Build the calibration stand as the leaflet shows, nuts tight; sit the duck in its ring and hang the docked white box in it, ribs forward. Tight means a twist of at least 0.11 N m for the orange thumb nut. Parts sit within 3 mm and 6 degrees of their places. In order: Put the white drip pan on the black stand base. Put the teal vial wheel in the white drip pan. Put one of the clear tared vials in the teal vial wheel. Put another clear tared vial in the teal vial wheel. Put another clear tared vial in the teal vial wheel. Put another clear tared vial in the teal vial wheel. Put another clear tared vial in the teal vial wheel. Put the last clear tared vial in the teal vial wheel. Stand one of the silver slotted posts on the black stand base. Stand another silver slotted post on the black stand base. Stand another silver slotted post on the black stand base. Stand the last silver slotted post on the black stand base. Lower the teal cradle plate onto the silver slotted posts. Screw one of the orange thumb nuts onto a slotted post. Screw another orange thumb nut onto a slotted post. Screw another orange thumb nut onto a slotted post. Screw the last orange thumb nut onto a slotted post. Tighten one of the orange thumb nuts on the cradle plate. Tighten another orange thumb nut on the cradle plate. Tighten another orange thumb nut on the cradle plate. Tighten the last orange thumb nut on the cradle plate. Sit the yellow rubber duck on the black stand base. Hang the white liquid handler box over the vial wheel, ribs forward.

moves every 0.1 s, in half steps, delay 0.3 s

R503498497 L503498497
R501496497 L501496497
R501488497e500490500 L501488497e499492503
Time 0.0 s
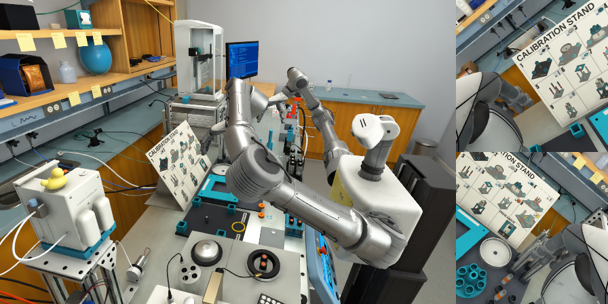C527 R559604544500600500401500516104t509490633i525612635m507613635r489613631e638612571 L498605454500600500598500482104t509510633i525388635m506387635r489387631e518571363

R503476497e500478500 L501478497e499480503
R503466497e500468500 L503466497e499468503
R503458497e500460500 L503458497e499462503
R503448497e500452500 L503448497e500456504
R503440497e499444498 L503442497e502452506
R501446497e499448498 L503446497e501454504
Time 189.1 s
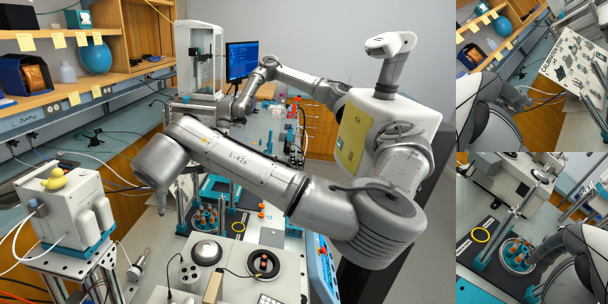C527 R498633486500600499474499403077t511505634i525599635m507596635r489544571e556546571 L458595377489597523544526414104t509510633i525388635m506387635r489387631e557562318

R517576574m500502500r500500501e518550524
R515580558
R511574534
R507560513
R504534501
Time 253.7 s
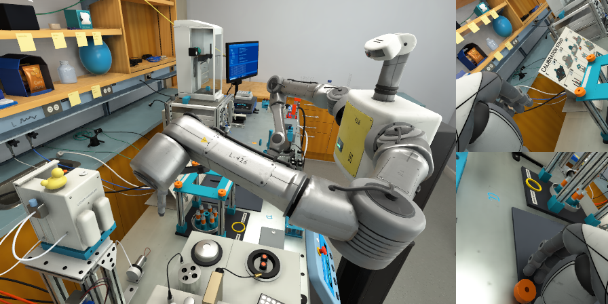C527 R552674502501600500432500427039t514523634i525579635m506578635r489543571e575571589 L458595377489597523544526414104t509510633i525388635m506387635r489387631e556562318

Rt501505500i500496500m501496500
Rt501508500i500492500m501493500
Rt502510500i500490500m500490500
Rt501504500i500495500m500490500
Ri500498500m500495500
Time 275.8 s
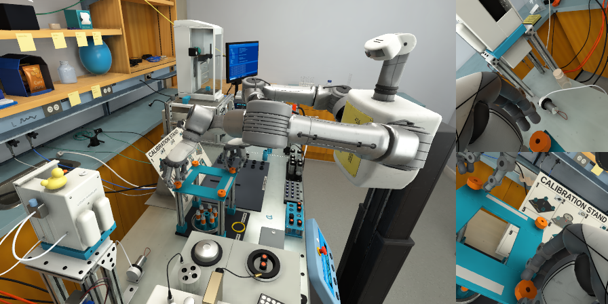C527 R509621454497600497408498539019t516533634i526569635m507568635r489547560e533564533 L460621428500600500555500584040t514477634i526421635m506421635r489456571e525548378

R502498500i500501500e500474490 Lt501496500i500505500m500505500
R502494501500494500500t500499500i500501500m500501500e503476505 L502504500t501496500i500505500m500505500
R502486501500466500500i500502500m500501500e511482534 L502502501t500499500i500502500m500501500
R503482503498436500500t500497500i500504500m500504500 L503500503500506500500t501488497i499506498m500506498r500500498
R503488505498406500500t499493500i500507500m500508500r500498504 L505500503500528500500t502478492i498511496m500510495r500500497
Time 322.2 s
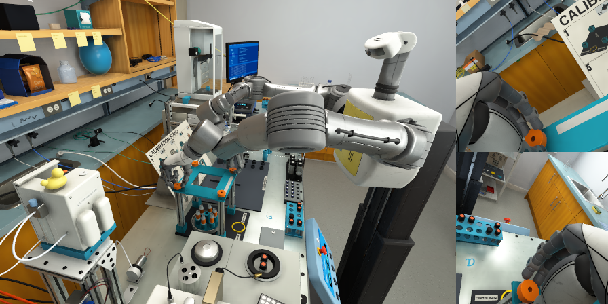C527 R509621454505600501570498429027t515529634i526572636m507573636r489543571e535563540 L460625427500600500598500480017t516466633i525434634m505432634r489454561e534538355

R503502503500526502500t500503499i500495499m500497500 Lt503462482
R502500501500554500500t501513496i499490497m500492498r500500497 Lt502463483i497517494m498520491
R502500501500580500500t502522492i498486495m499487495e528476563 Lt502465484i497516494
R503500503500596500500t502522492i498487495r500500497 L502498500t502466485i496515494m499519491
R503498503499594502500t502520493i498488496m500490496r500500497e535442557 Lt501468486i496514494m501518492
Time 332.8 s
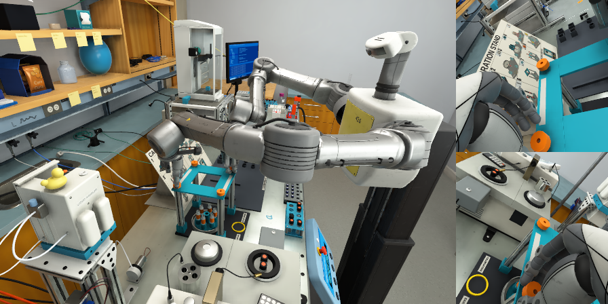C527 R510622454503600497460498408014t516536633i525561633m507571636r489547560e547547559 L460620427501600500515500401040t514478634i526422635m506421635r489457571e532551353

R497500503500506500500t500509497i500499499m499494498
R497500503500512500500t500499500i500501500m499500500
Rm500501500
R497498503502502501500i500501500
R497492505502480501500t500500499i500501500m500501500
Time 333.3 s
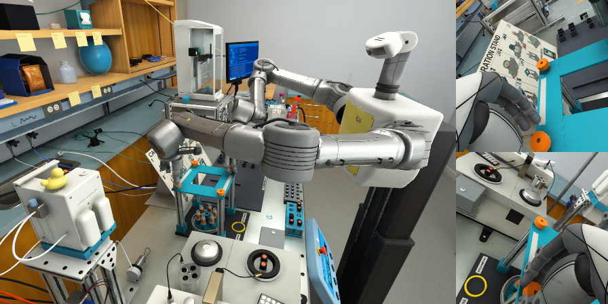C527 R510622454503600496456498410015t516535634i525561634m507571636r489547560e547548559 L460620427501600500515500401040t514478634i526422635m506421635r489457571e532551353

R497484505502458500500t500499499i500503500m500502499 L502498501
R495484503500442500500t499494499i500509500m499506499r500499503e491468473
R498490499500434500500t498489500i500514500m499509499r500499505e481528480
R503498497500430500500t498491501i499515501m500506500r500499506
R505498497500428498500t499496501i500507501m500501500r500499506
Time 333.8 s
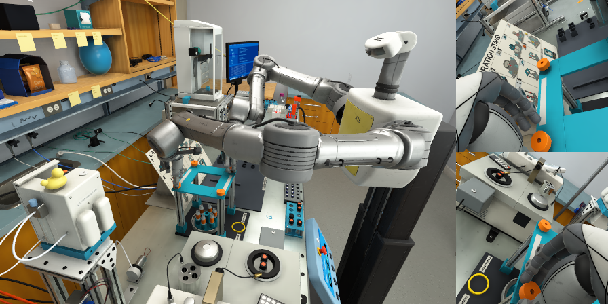C527 R509621455503600498471499404022t516532633i526566634m508574635r489547560e547544558 L460620427501600500515500401040t514478634i526422635m506421635r489457571e532551353

R505496497500436498500m500498500r500498505
R505496497500460498500i500498500m500498500r500498504
hold
hold
hold
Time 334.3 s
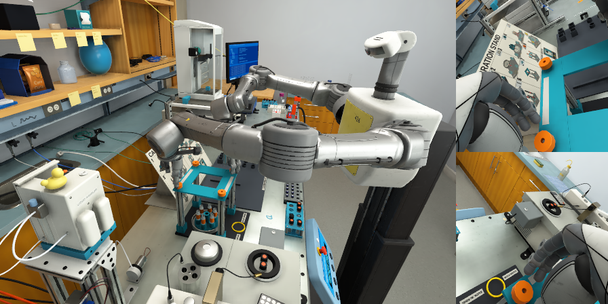C527 R508620454504600499527498404041t514523634i526580635m507580635r489544570e542554553 L460620427501600500515500401040t514478634i526422635m506421635r489457571e532551353

hold
hold
R502498501
R503498503
hold
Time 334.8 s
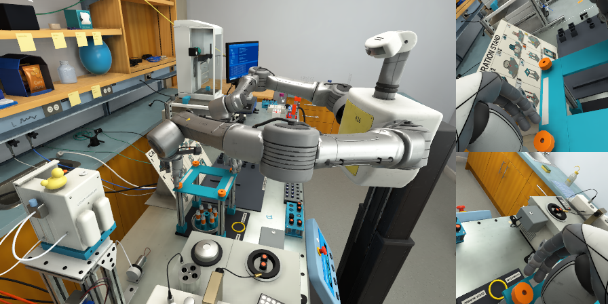C527 R509620454504600500529498404040t514523634i525579635m507579635r489543571e541555551 L460620427501600500515500401040t514478634i526422635m506421635r489457571e532551353

hold
hold
hold
Re499532502
Re497554503
Re497564503
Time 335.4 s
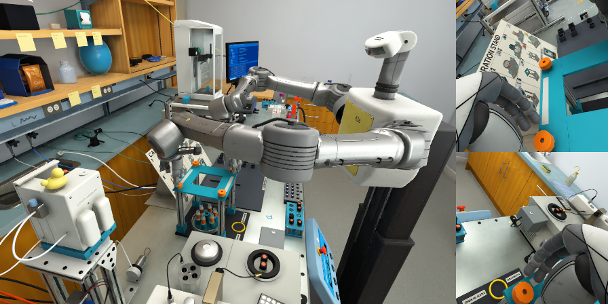C527 R509620454504600500529498404040t514523634i525579635m507579635r489543571e541555552 L460620427501600500515500401040t514478634i526422635m506421635r489457571e532551353

hold
hold
hold
hold
hold
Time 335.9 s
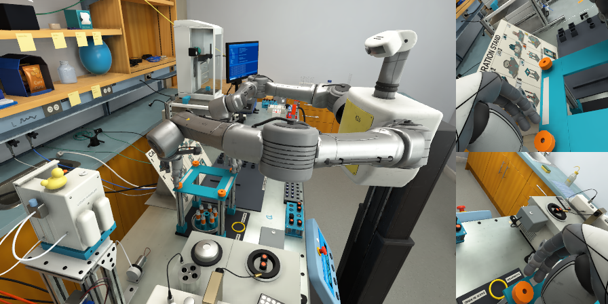C527 R509620455505600500529498404040t514523634i525579635m507579635r489543571e541564553 L460620427501600500515500401040t514478634i526422635m506421635r489457571e532550353

hold
Le499520502
Le497544497
Le497556495
Le495562497
Le494564501
Le495556503
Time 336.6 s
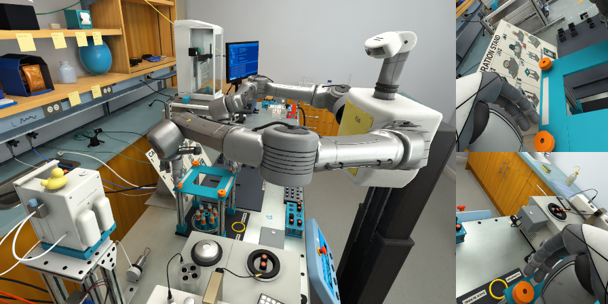C527 R509620454504600500529498404040t514523634i525579635m507579635r489543571e541565553 L460620427500600500515500401040t514478634i526422635m506421635r489457571e532554352

hold
hold
hold
hold
hold
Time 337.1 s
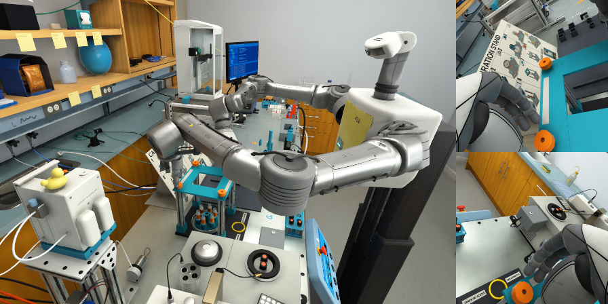C527 R509620454504600500529498404040t514523634i525579635m507579635r489543571e541564553 L460620427501600500515500401040t514478634i526422635m506421635r489457571e532566350

R498484500500498500500 L508494498500484502500
R489474505500494500500 L516490496500464500500
R468476510499488502500 L536490489498442500500
R446490516499486502500 L560494483498428500500
R436498518500484502500 L574498482500422502500
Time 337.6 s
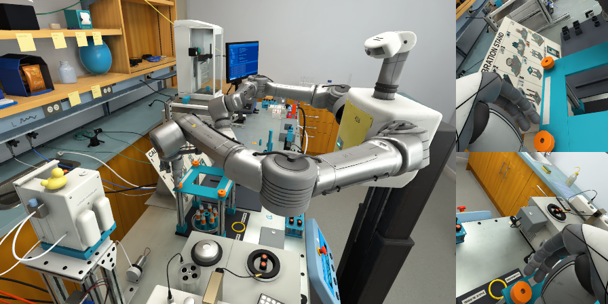C527 R508618455505600500531498405040t514523634i525579635m507579635r489543571e541564553 L461620426500600500523500403040t514478634i526422635m506421635r489457571e533566348

R435500518500484502500 L576500483502420501500
R431498519501484504500 L574500483502418500500
R427500522501484504500 L572500482502418500500
R427498522501484504500e477500432 L572502484500418500500
R431498519501484504500e477494423 L573502486500418500500
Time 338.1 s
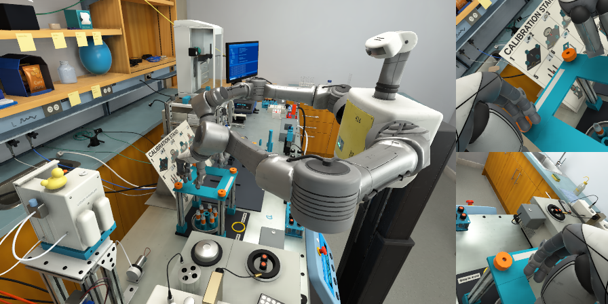C527 R493617459503600499543498410040t514523634i525579635m507579635r489543571e538566546 L476619422500600499577500436040t514478634i526422635m507421635r489457571e543559332

R433498519501484504500e476494413 L573502486500418498500
R439500519501484504500e480494404 L569502487498420499500
R461510516501488504500 L547510490495434497500
R486516510501492504500 L522516497495452497500
R500514506 L506514500497472497500
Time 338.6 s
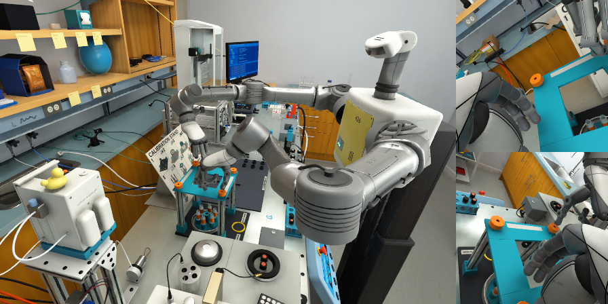C527 R475617463502600499556498417040t514523634i525579635m507579635r489543571e532566530 L494619418499600502600501504040t514478634i526422635m507421635r489457571e545563330

R503504503502498501500
hold
hold
hold
L502500501
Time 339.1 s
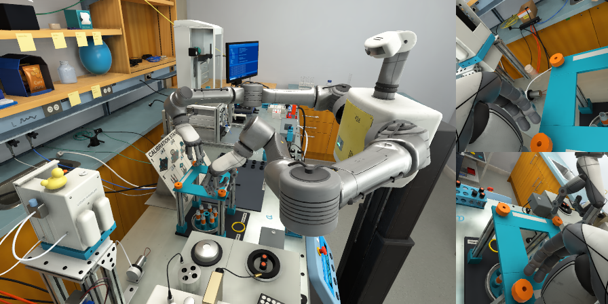C527 R470619465500600499560499420040t514523634i525579635m507579635r489543571e531567521 L498621417500600501594500533040t514478634i526422635m507421635r489457571e540566336

L503500503
R505498503 L503500503
hold
hold
R505504503t501503500i500498500m500497500 L505502503t500497500i500503500m500503500
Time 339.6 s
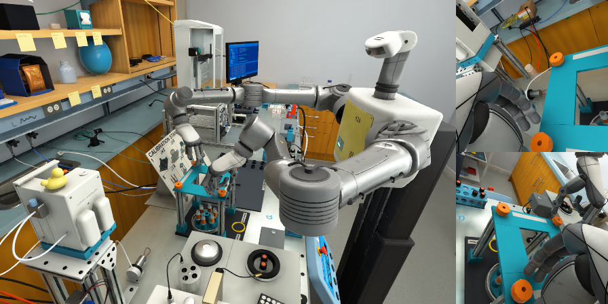C527 R470619465500600500560500420040t514523634i525579635m507579635r489543571e531567521 L498622416500600501594499533040t514478634i526422635m507421635r489457571e539566337

R505508503t501507500i500494500m500493500 L505506503t501494500i500507500m500507500
R505508503t502509500i500491500m500491500 L505506503t501491500i500505500m500509500
R505504503t501504500i500496500m500495500 L505502503t500497500i500505500m500505500
R505502503t501504500i500502500m500496500 Lt500502500i500502500m500501500
R505502503500504500500t500504499i500499500m500498499 L502500501500504500500t500495499i499504499m500503499r500500499
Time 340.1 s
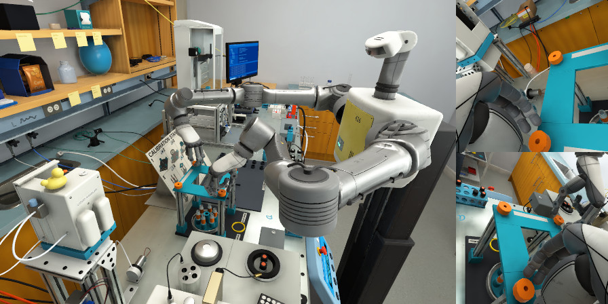C527 R471621465500600500560499420030t515528634i525575635m507574635r489543571e531567521 L498623417500600500594499533031t515473634i526427635m506426635r489457571e539566337

R505500503500522500500t501514496i499493499m499494498r500500497 L502500501500524500500t501484496i499508498m500507497r500500497
R505500503500546500500t501514495i499491498m499494497 L502498501500548500500t500501500i500500501m500501500r500500501
R507498502500572500500t501513496m500494498r500500497e521500594 L504496499500574500500t500497500i500501500m500501500r500500501
R507498502499588502500t501515495i499491497m500493497r500500497 L506498499500594500500t501486497i499506498m500506498r500499498
R507498502499596502500t501518494i499490497m500492497r500500497 L505498497502602501500t502475492i498511496m500511495r500500497e563476433
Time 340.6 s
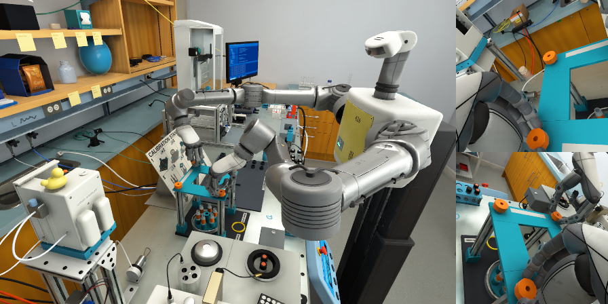C527 R470621465500600500552500414020t516534633i525571635m506569635r489543569e531568524 L499623417501600500597499523021t516468633i525432635m507432634r489457570e540567336

R506498500499598502500t501521493i498489497m500491497r500500497 L503498495502604501500t502475491i498512496m500512495r500500497
R504498501496594501500t501523491i498488496m500490496r500501497e530454561 L499498496502600501500t502476492i498513496m499514495r500500497
R506498500496590501500t501523491r500501497 L497498497502596500500t502478492i499512496m499513495r500500497
R506498499498586500500t501523492r500501497e515492527 L497498497502592500500t501479493r500500497
R507498496499586502500t501522492r500501498 L497498497502590500500t501481494i498510497m500511496r500499497
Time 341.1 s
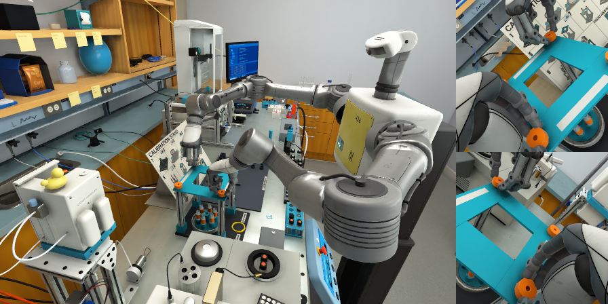C527 R471622465500600502476502403019t516534633i526570635m507568634r489544564e538564548 L499623416500600498582499443019t516467633i525432635m507432634r489456568e553561321

R503498497499588502500t501522492i498489497 L497498497502590500500t501482494i498509497m500510496r500499497
R503498495499590502500t501520492i498490497m500491496r500502499 L498498499501594498500t501484495i498508498m500509497r500499497
R501498496499592502500t500519493m500492497 L500498500501598498500t500486496m500508497
R501498496500594502500t500518494i498490497 L500498502501602498500t500486496r500499499
R501498496502596501500t500518494 L500498502500604498500t500487496i499508498r500498499
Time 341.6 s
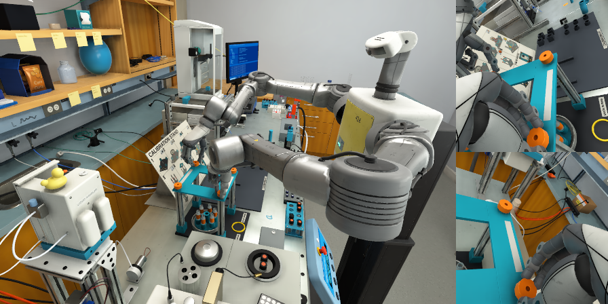C527 R471621466500600500415500448018t516534633i526570635m507568634r489545561e542561554 L498623416499600499515499401019t516467633i526432635m506432635r489455562e553553322

R501496496502598501500t500518494e466506414 L500498502498604499500t500488496i499507498m500508497e431530587
R501496498502592501500t500518494m500493497 L499500502498604499500t500488497
R501498498502582500500t500519494e475490416 L499500502498604499500t500488497e440516598
R501498498502562500500t500519493 L499500504498598499500t500487496
R502496500502532501500t500520493m500492497 L499500504498588500500t500487496
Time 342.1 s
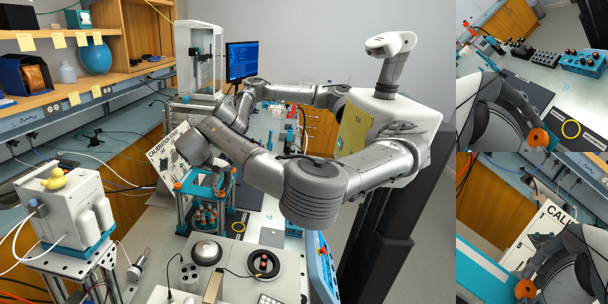C527 R471621465500600499404500529019t516534633i526570635m507568634r489547560e536565541 L498623416499600500432500427020t516467633i526432635m506432635r489453560e540562336

Rt500520493 L500498502498566500500t500488496
Rt500522492i498488496m500491496 L500498502498534500500t500488497i498508498
Rt500515495i498491497m500494497 Lt500487497e492494518
Rt499513496i498492498m500495498 Lt500487497
Rt499513496 Lt500487496
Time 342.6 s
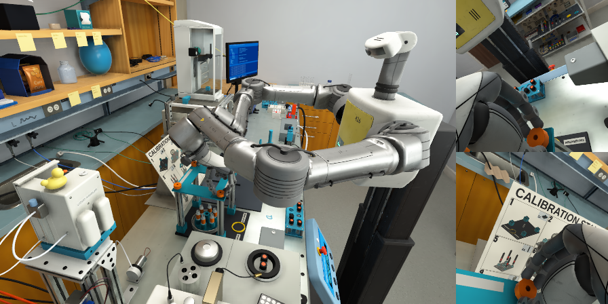C527 R471622465499600500420499560019t516534633i526570635m507568634r489547560e532564529 L498623416500600501400500491019t516467633i526431635m506432635r489453560e530565354

Rt499514496 L502500501498500500500t499489496i499506498m501507497
Rt499514496m500494498 Lt499491497i499505498m501506498
Rt499514496 Lt499492498i499506498
Rt499514496 Lt499488497i498508498m500508497
Rt499514496 Lt500484495i498509497m499510496
